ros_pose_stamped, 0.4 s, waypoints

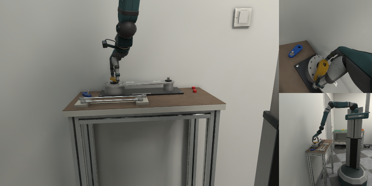R 465 -470 934, 6 4 -100, 55 -83 -1, 55, tips 15 -4 125, 15 87 126, 6 45 63. Base. Camera 154 378 1083, 22 -94 -25, -98 -22 -2
pose: {position: {x: 0.4650, y: -0.4696, z: 0.9340}, orientation: {x: -0.957, y: -0.289, z: -0.033, w: 0.013}}
gripper: {position: 0.0545}
thumb: {thumb_x: 0.0153, thumb_y: -0.0037, thumb_z: 0.1247}
index: {index_x: 0.0154, index_y: 0.0870, index_z: 0.1257}
middle: {middle_x: 0.0063, middle_y: 0.0446, middle_z: 0.0630}
base: {forward: 0.0000, left: 0.0000, turn_left: 0.000}

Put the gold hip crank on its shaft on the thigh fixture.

pose: {position: {x: 0.4650, y: -0.4696, z: 0.9295}, orientation: {x: -0.957, y: -0.287, z: -0.033, w: 0.012}}
gripper: {position: 0.0396}
thumb: {thumb_x: 0.0154, thumb_y: 0.0090, thumb_z: 0.1267}
index: {index_x: 0.0161, index_y: 0.0744, index_z: 0.1256}
middle: {middle_x: 0.0064, middle_y: 0.0446, middle_z: 0.0630}
base: {forward: 0.0002, left: 0.0000, turn_left: 0.001}
